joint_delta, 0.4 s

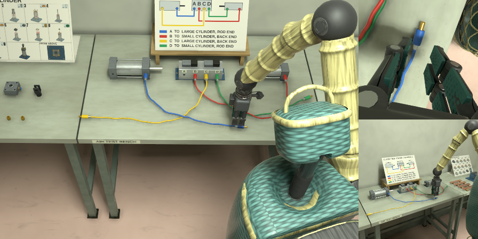R joints 151 -1 15 126 -14 -26 140, 574 -98 73, 0 0 -100, -92 39 0, 32. Torso joints 587. Base. Camera -388 500 1476, 58 -20 -79, -32 -95 1

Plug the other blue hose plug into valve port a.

R495497499499500501499500 B500500500
